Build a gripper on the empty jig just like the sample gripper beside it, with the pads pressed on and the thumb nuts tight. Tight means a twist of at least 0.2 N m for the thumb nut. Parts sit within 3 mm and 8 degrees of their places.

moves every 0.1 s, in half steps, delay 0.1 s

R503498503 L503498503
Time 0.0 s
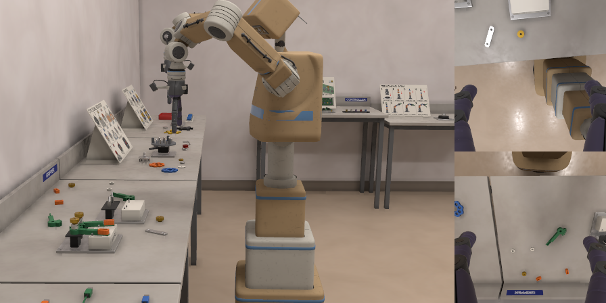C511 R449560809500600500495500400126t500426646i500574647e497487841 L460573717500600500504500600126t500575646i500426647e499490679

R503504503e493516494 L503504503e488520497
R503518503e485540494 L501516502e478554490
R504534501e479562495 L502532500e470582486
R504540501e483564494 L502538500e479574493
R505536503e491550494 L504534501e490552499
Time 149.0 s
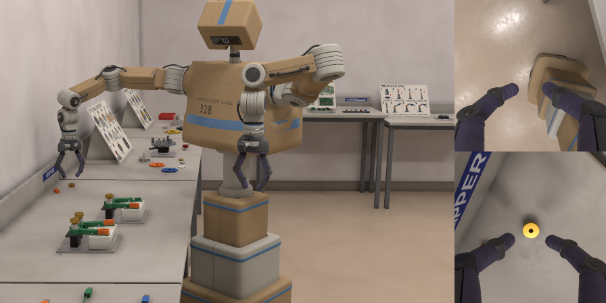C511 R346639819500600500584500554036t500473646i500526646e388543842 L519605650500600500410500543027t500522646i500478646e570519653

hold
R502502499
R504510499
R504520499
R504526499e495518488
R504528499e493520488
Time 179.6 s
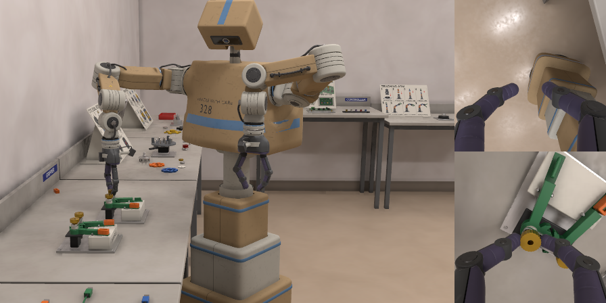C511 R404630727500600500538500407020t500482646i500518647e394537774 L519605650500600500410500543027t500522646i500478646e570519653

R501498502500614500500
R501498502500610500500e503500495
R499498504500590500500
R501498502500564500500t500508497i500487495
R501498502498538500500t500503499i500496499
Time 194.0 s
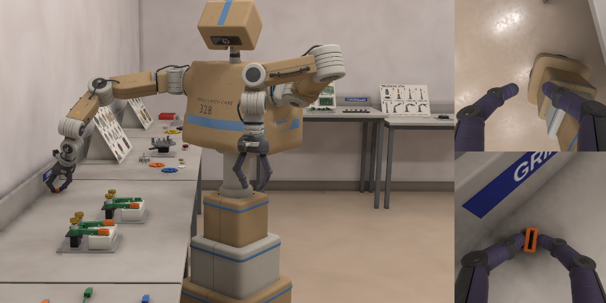C511 R337648797461583541573500568013t500486647i500515647e384553801 L519605650500600500410500543027t500522646i500478646e570519653

R503498503t500510496i500485494
R510498502t500509496
R520496501t500510496
R531496500
R537496501
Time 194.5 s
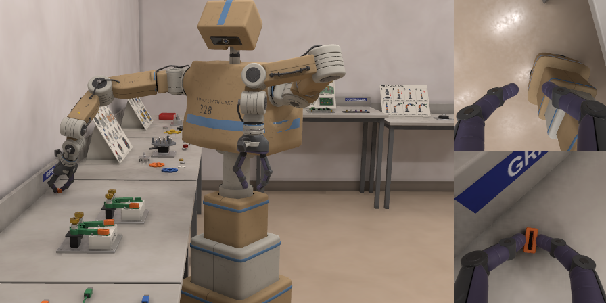C511 R340648797461583541573500568010t500487646i500513646e383552802 L519605650500600500410500543027t500522646i500478646e570519653

R535496501
R527496501
R516498502
hold
hold
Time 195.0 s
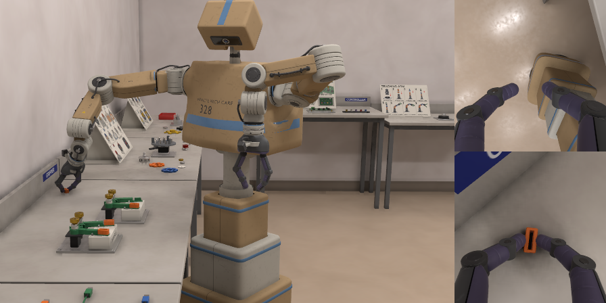C511 R346648797461583541573500568010t500487646i500513646e383552803 L519605650500600500410500543027t500522646i500478646e570519653

R502496500
Rt500507497i500489496
Rt500502499i500496499
Rt500499500i500501500
Rt500497500i500503500
R501496502498500500500t500495500i500505500
R501494502493502494500t500493500i500507500
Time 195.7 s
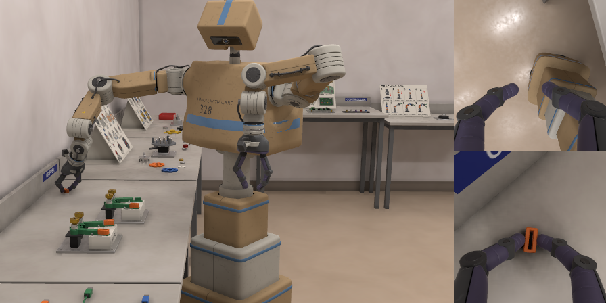C511 R346648797461583541573500568014t500485646i500515647e383552803 L519605650500600500410500543027t500522646i500478646e570519653

R501492502486502488500i500505500
R499492504478504482500
R499492506473506477500
R499492506470506474500
R499492506468504473500
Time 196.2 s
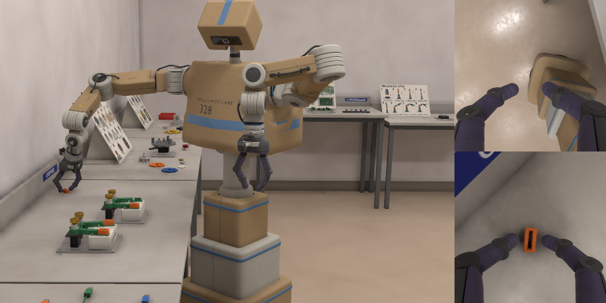C511 R346647797475593528576500565027t500478646i500521647e382548816 L519605650500600500410500543027t500522646i500478646e570519653

R497492505468504473500
R499492506469506476500
R499494506472506479500
R499496504480504482500
R501496502488502491500
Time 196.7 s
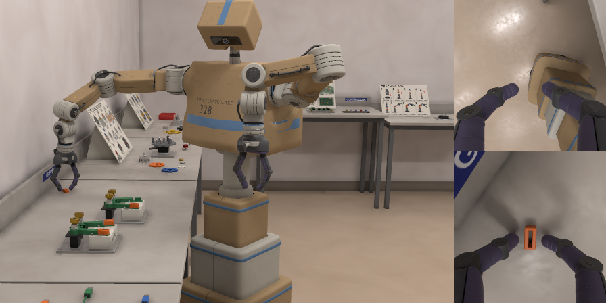C511 R346647798497600503578500562027t500478646i500521647e383548825 L519605650500600500410500543027t500522646i500478646e570519653

hold
hold
R502496500500500500500
hold
hold
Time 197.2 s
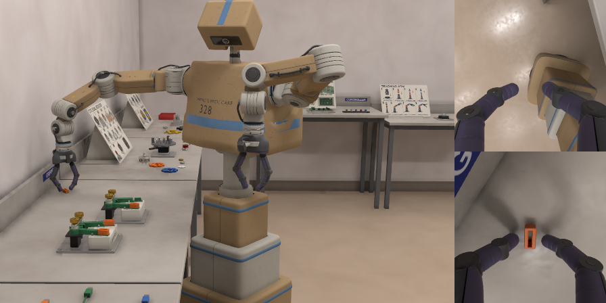C511 R346647798500600500579500562027t500478646i500521647e383548825 L519605650500600500410500543027t500522646i500478646e570519653

R504500501
R504502501
R504504499502498500500
R504504499t500505500i500495500
hold
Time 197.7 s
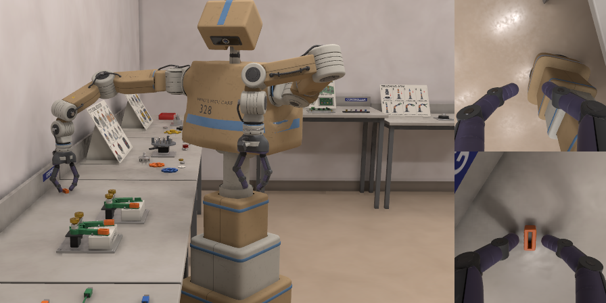C511 R346648798500600500578499562026t500478646i500521647e383548825 L519605650500600500410500543027t500522646i500478646e570519653

R502498500500498500500t500505500i500495500
Rt500505500i500495500
Rt500505500i500495500
R504496501500502502500t500505500i500495500
Rt500504498i500492497
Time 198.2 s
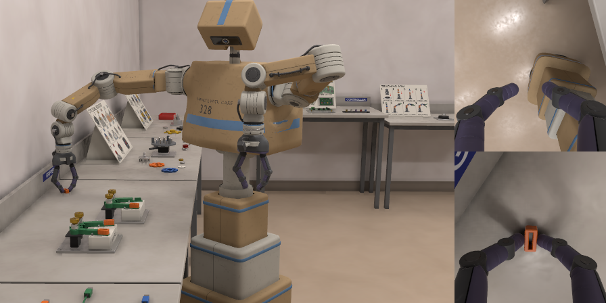C511 R346648798500600501578499563013t500486646i500515647e383549824 L519605650500600500410500543027t500522646i500478646e570519653

R502498500500500500500t500514493i500477489
R502498500t500524487i500464478
Rt500526485i500462475
Rt500527485i500462475
R504492501
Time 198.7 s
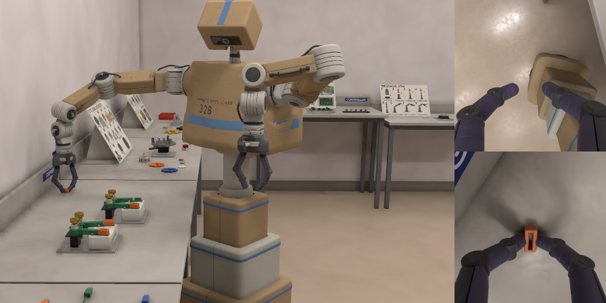C511 R346648798500600501578499563008t500488645i500512646e383549825 L519605650500600500410500543027t500522646i500478646e570519653

R504490501498500501500
R502486500
R502482500
R504474499
R510468494
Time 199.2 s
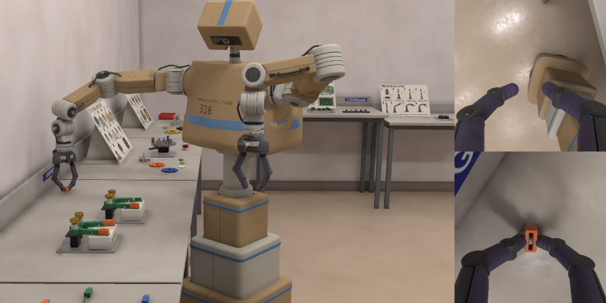C511 R346646798500600499578501563008t500488645i500513646e383548826 L519605650500600500410500543027t500522646i500478646e570519653

R526464480500496500500
R546466464500492500500
R570472444500484498500
R589480428502476499500e496486476
R599482418500466500500e490486465
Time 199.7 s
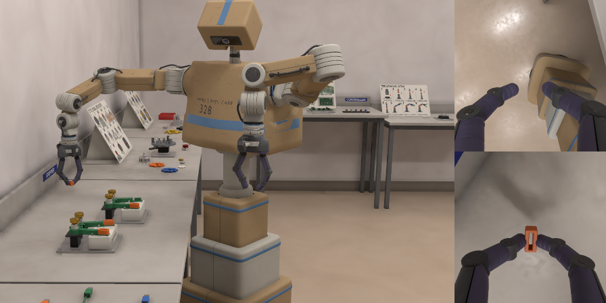C511 R354639791500600499574501567008t500488645i500513646e384544829 L519605650500600500410500543027t500522646i500478646e570519653

R602482417500462500500e492488452 Le494496500
R602484415500458498500
R602484417500458498500
R604482415500458498500
R602484417500458498500
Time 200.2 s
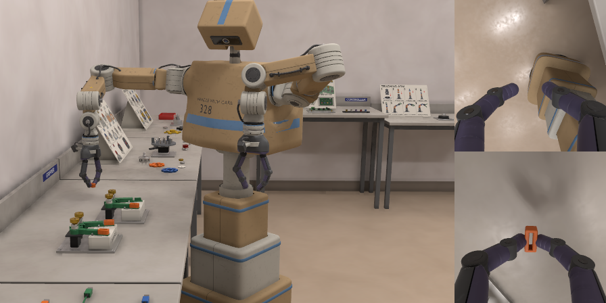C511 R380635769499600500547500588008t500488645i500513646e382541816 L519605650500600500410500543027t500522646i500478646e570518653

R599484418499458498500e511488402
R600484416499458498500
R602484415500458498500
R602484417500458498500
R594486423498460500500e550476395
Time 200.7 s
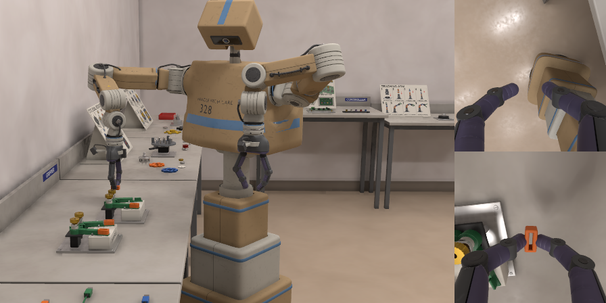C511 R406632747500600500511500599008t500488645i500513646e386539790 L519605650500600500410500543027t500522646i500478646e570518653

R583490433498466500500e552478408
R562498452500474500500e545490431
R541508469500482500500
R520510485
R505508497
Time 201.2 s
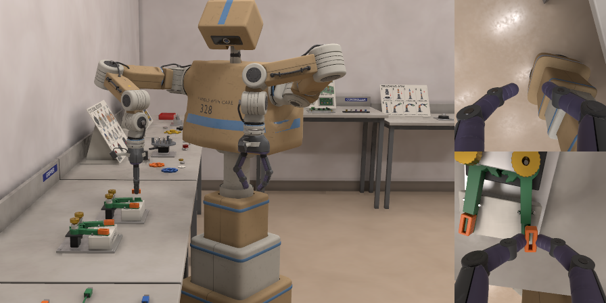C511 R425631731499600501484499599008t500488645i500513646e398536768 L519605650500600500410500543027t500522646i500478646e570518653

R500504502499500498500
R499500504
R499498504498500500500
hold
hold
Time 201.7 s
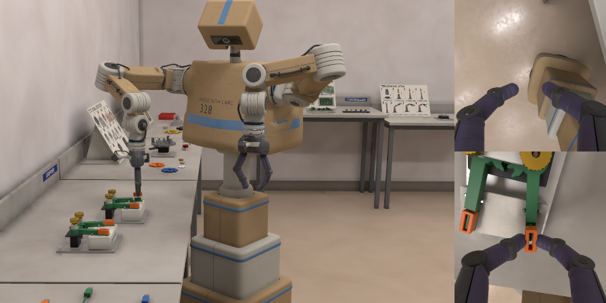C511 R425632730500600500483500598008t500488645i500513646e398537768 L519605650500600500410500543027t500522646i500478646e570518653

hold
hold
hold
R499498504
hold
R499498504
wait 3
R501500502
R502504500
R502504500
R501506502
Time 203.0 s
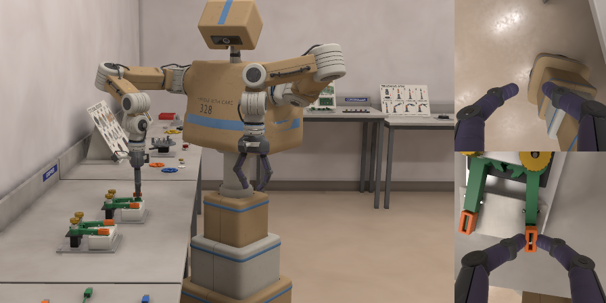C511 R425633730500600500483500599008t500488645i500513646e398538768 L519605650500600500410500543027t500522646i500478646e570518653

R501506504
R499508504
R499508504
R500508502
R501508502
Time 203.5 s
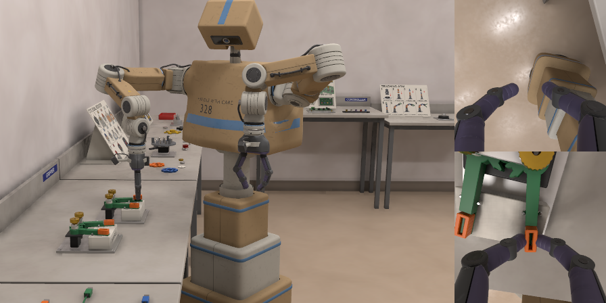C511 R425635730500600500483500598008t500488645i500513646e398539768 L519605650500600500410500543027t500522646i500478646e570518653

R501508502
R501508504
R499512504
R499516504
R499516504
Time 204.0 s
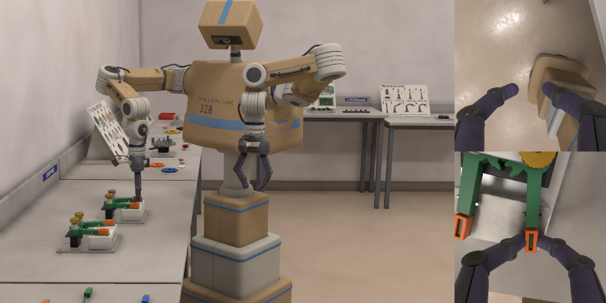C511 R425637730500600500483500598008t500489645i500513646e398540767 L519605650500600500410500543027t500522646i500478646e570518653

R500498502
hold
hold
R501500504
hold
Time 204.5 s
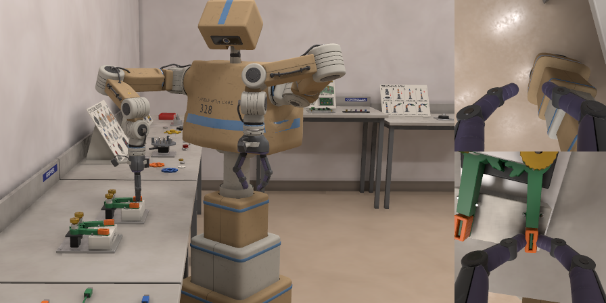C511 R425637730500600500483500598008t500489645i500513646e398540767 L519605650500600500410500543027t500522646i500478646e569518653

hold
hold
R501498504
R501494504
R501492504
R501490502
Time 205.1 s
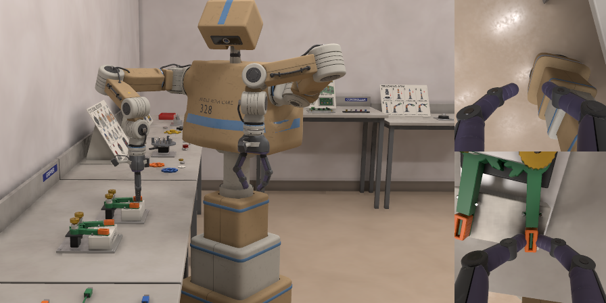C511 R425636730500600500483500598008t500489645i500513646e398540768 L519605650500600500410500543027t500522646i500478646e570518653

hold
R500494502
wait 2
R501498502t500514494i500479490
R501500502t500500499i500499500
R500500502t500498500i500502500
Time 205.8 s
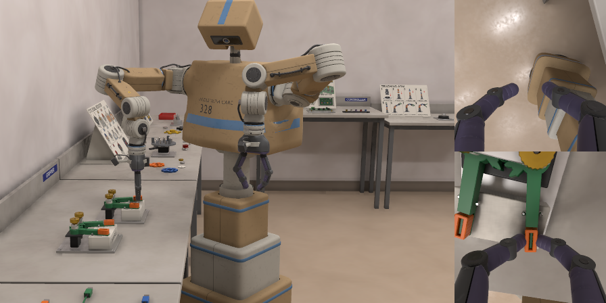C511 R425636730500600500483500598009t500488645i500513646e398540768 L519605650500600500410500543027t500522646i500478646e570518653

Rt500496500i500504500
R501500504t500494500i500506500
R501498504t500493500i500506500
R499492504i500504500
R500484502
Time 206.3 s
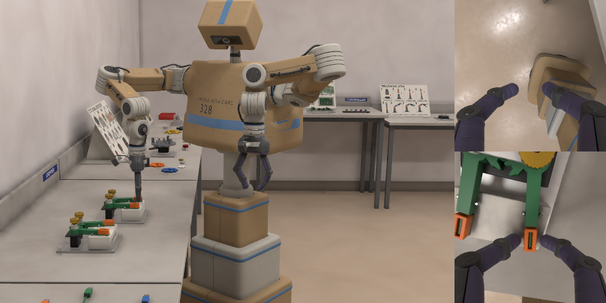C511 R426636730500600500483500598024t500480645i500520646e398540768 L519605650500600500410500543027t500522646i500478646e570518653

R501470504
R500458506t500493500i500507500
R502442517t500483500i500517500
R503430528e497440520
R505416545502500500500t500491500e496424530
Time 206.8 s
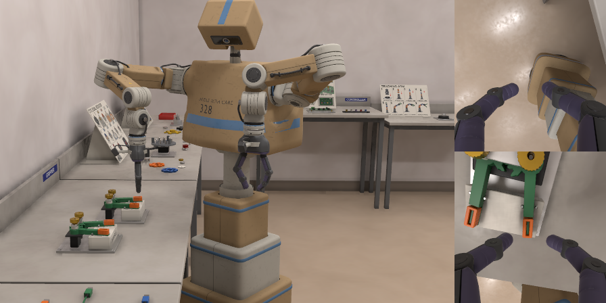C511 R426626732500600499483501598047t500467646i500531647e397534770 L519605650500600500410500543027t500522646i500478646e570518653

R507408560e492422546
R509412562e495426552
R507420560e501426554
R507440547
R505462530
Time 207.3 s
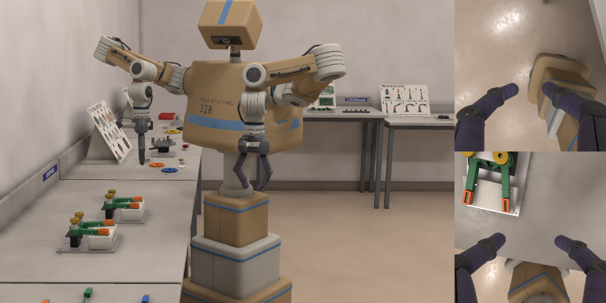C511 R428604746499600499483501598059t500462646i500538646e396512784 L519605650500600500410500543027t500522646i500478646e570518653

R502480515
hold
hold
hold
hold
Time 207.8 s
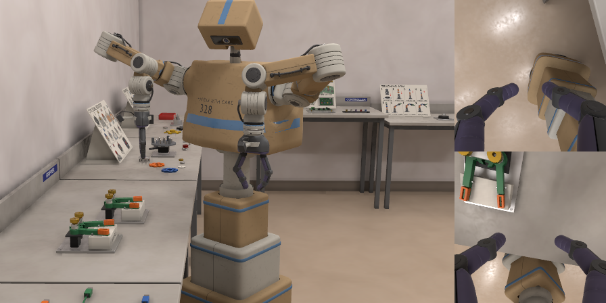C511 R428602748500600500483500599059t500462646i500538646e396511785 L519605650500600500410500543027t500522646i500478646e570518653

hold
hold
hold
hold
hold
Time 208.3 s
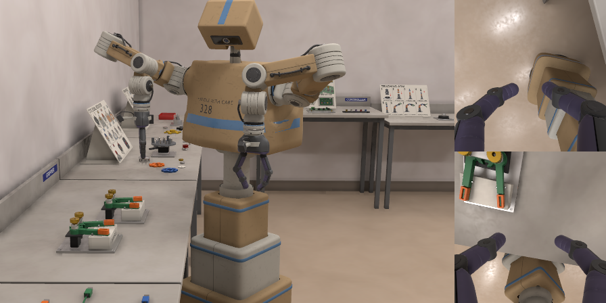C511 R428602748500600500483500598059t500462646i500538646e396511785 L519605650500600500410500543027t500522646i500478646e570518653

hold
